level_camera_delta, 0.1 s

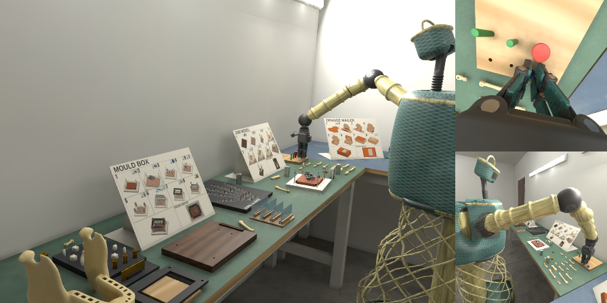R 517 581 2528, 0 100 0, 50 0 87, 10. Base. Camera 1487, 1 22 97, 100 -4 0

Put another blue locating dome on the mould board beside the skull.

R500473500500500500490 B500500500
